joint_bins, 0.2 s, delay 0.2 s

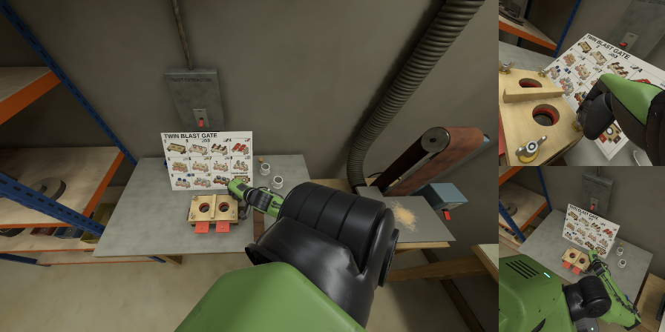R joints -26 29 112 -28 37, 413 -286 93, 37 5 -93, 92 -14 36, 0, tips 21 44 80, 17 50 125, 6 43 75, -10 40 66. Torso joints 890. Base. Head -49 52. Camera 100 -57 778, 41 -47 -78, -75 -66 0

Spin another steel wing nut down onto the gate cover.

125 134 127 132 133 0 128 128 128 128 128 128 128 128 128 128 128 128 128 128 128 128 128 128
